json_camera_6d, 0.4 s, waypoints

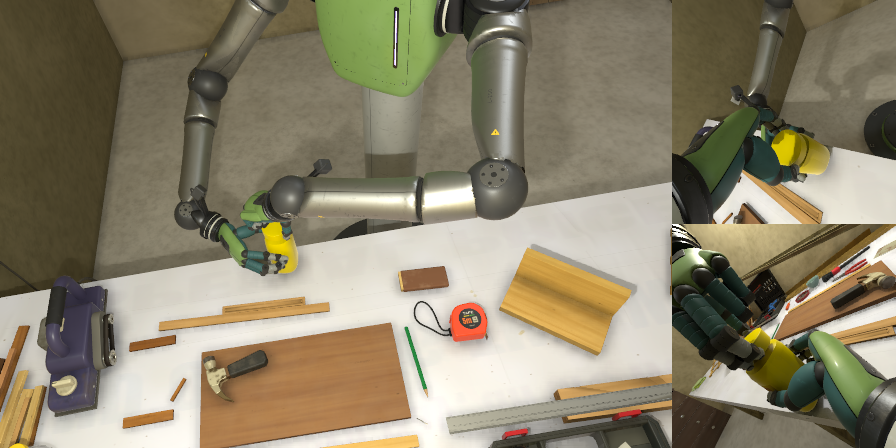R -126 45 1132, 98 -4 19, 14 80 -58, 65, tips 15 9 125, 21 91 128, 4 87 126, -13 87 122, -28 90 109. L -131 6 1074, 8 58 81, 77 48 -42, 51, tips 14 -13 124, 24 -79 125, 6 -78 125, -10 -42 56, -22 -41 51. Camera 1019, -7 -57 -82
{"right": {"position": [-0.126, 0.045, 1.132], "rotation": [0.131, -0.595, -0.793, 0.145, 0.803, -0.578], "gripper": 0.065, "thumb": [0.015, 0.009, 0.125], "index": [0.021, 0.091, 0.128], "middle": [0.004, 0.087, 0.126], "ring": [-0.013, 0.087, 0.122], "little": [-0.028, 0.090, 0.109]}, "left": {"position": [-0.131, 0.006, 1.074], "rotation": [0.636, -0.657, 0.404, 0.768, 0.485, -0.419], "gripper": 0.051, "thumb": [0.014, -0.013, 0.124], "index": [0.024, -0.079, 0.125], "middle": [0.006, -0.078, 0.125], "ring": [-0.010, -0.042, 0.056], "little": [-0.022, -0.041, 0.051]}}

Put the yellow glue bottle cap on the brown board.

{"right": {"position": [-0.127, 0.045, 1.132], "rotation": [0.131, -0.593, -0.795, 0.143, 0.804, -0.577], "gripper": 0.050, "thumb": [0.017, 0.052, 0.114], "index": [0.021, 0.082, 0.128], "middle": [0.004, 0.070, 0.122], "ring": [-0.012, 0.083, 0.122], "little": [-0.028, 0.090, 0.109]}, "left": {"position": [-0.130, 0.006, 1.074], "rotation": [0.132, -0.816, 0.563, 0.988, 0.061, -0.143], "gripper": 0.036, "thumb": [0.017, -0.031, 0.121], "index": [0.023, -0.070, 0.124], "middle": [0.006, -0.069, 0.123], "ring": [-0.010, -0.043, 0.056], "little": [-0.021, -0.041, 0.051]}}
